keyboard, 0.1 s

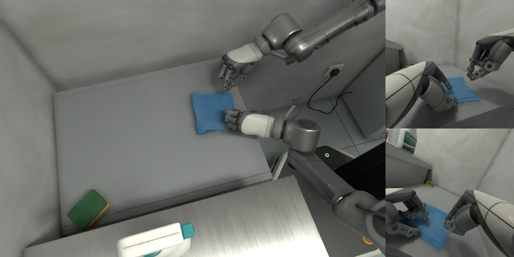R 110 726 473, -32 88 -34, -88 -41 -23, 0, tips 17 43 133, 19 56 136, 7 48 74, -11 45 65. L 130 772 409, -47 64 61, 88 42 23, 10, tips 16 -32 133, 16 -70 135, 7 -47 80, -11 -43 71. Camera 1504, 0 91 41, 100 -1 0

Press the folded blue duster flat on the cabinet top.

L> z6
